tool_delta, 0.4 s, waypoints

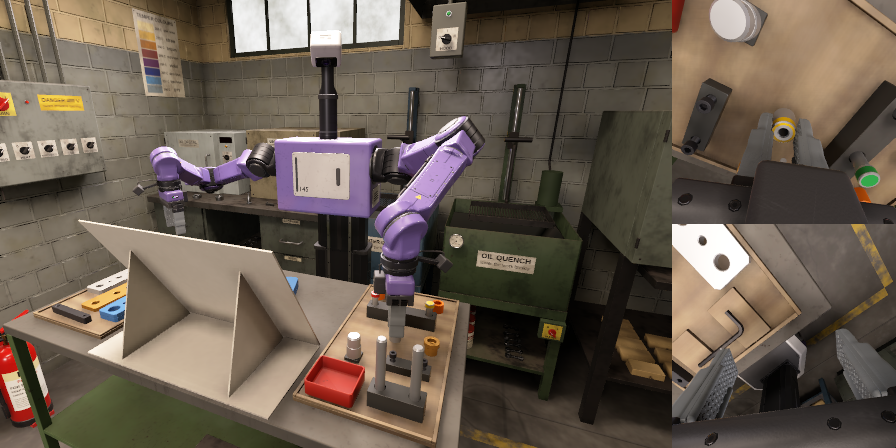R -526 352 1087, 0 100 1, -64 -1 77, 94. L 117 405 601, 0 100 0, 7 0 100, 23. Base. Camera 453, 0 30 95, 100 1 0

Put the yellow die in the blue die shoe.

R500501500 L628568458500500500477 B500500500
